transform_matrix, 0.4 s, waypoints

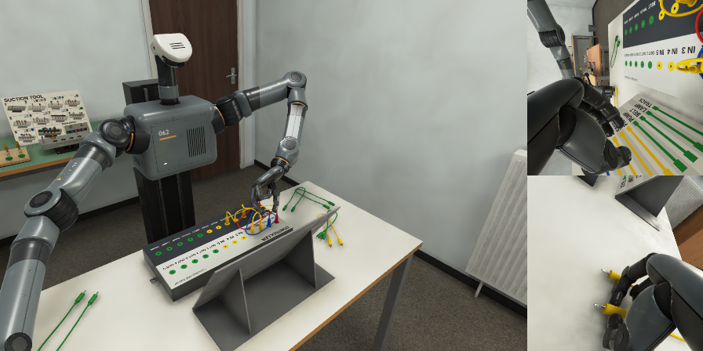R 551 -509 -1, 0 0 -100, 23 97 0, 1, tips 17 33 107, 25 56 109, 6 44 67, -13 41 59. L 470 105 201, 67 -32 -68, 43 90 0, 24, tips 17 -27 124, 25 -67 124, 6 -67 125, -13 -40 67. Base. Camera 1104 -448 763, -68 57 -46, 63 77 2
right matrix: -0.973 0.231 -0.003 0.551 0.231 0.973 -0.002 -0.509 0.003 -0.003 -1.000 -0.001; gripper: 0.001; thumb: 0.017 0.033 0.107; index: 0.025 0.056 0.109; middle: 0.006 0.044 0.067; ring: -0.013 0.041 0.059
left matrix: -0.609 0.430 0.667 0.470 0.292 0.903 -0.316 0.105 -0.738 0.003 -0.675 0.201; gripper: 0.024; thumb: 0.017 -0.027 0.124; index: 0.025 -0.067 0.124; middle: 0.006 -0.067 0.125; ring: -0.013 -0.040 0.067
base: 0.000 0.000 0.000

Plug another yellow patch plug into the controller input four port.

right matrix: -0.973 0.232 -0.003 0.552 0.232 0.973 -0.002 -0.509 0.002 -0.002 -1.000 0.010; gripper: 0.000; thumb: 0.018 0.035 0.107; index: 0.025 0.052 0.108; middle: 0.006 0.045 0.065; ring: -0.013 0.042 0.057
left matrix: -0.609 0.430 0.667 0.470 0.292 0.903 -0.316 0.105 -0.738 0.002 -0.675 0.201; index: 0.026 -0.067 0.124; ring: -0.013 -0.041 0.067
